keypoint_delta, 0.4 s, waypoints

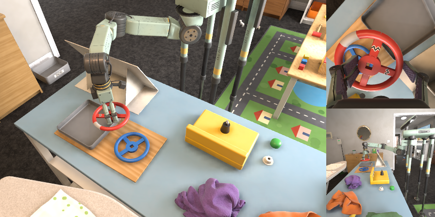R -236 744 665, 0 100 0, -32 0 95, 101. Base. Camera 890, -2 74 67, 100 2 0

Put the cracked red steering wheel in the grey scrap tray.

R501499500497501508503501490 B539441488
